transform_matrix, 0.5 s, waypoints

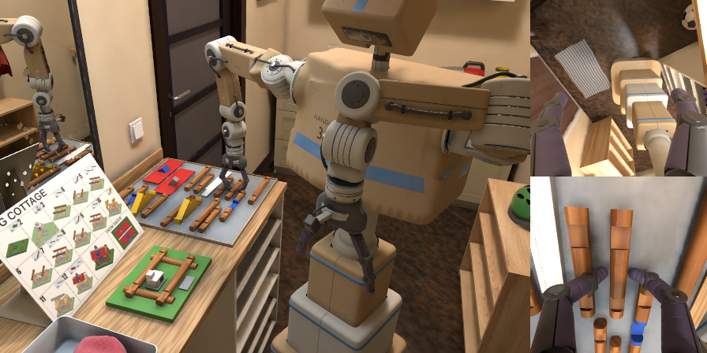R -53 -558 23, 0 0 -100, -42 91 0, 25, tips 0 -22 145, 0 20 146. L 375 163 338, 0 0 -100, 0 -100 0, 126, tips 0 75 146, 0 -74 147. Base. Camera 908 480 841, -65 -60 -48, -69 72 3
right matrix: -0.908 -0.418 0.004 -0.053 -0.418 0.908 0.005 -0.558 -0.006 0.002 -1.000 0.023; gripper: 0.025; thumb: 0.000 -0.022 0.145; index: 0.000 0.020 0.146
left matrix: 1.000 0.000 -0.002 0.375 0.000 -1.000 0.001 0.163 -0.002 -0.001 -1.000 0.338; gripper: 0.126; thumb: 0.000 0.075 0.146; index: 0.000 -0.074 0.147
base: 0.000 0.000 0.000

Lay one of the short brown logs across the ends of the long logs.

right matrix: -0.908 -0.418 0.004 -0.053 -0.418 0.908 0.005 -0.558 -0.005 0.003 -1.000 0.023; gripper: 0.003; thumb: 0.000 -0.014 0.145; index: 0.000 0.011 0.145
left matrix: 1.000 0.000 -0.003 0.375 0.000 -1.000 0.001 0.163 -0.003 -0.001 -1.000 0.338
